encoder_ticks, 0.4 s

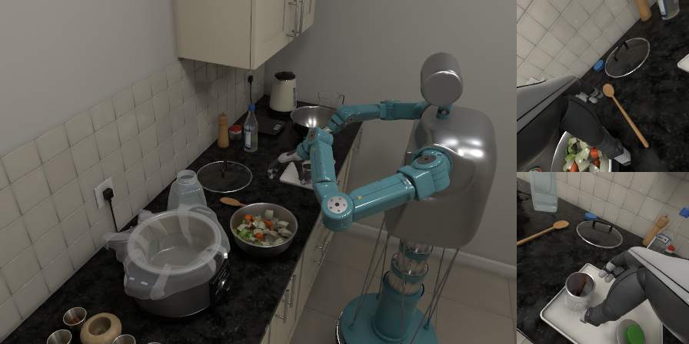R joints 58 48 -61 116 -129 63 -115, 484 -121 1025, -7 39 -92, 99 11 -3, 64, tips 15 4 125, 21 83 125, 4 83 125. L joints 69 42 -57 116 45 -94 59, 505 180 1091, 0 0 -100, -100 0 0, 96, tips 15 12 123, 21 -106 124, 4 -106 125. Torso joints 378. Base. Camera 137 1398 1947, 31 -78 -55, -92 -39 3
2712,2595,1354,3368,581,2764,735,64,15,4,125,21,83,125,4,83,125,2834,2523,1398,3368,2565,977,2719,96,15,12,123,21,-106,124,4,-106,125,378,0,0,2048

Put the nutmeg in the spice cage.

2745,2559,1260,3402,394,2970,788,45,15,15,124,21,76,125,3,77,125,2834,2523,1398,3368,2565,977,2719,96,15,12,123,21,-106,124,4,-106,125,378,0,0,2048
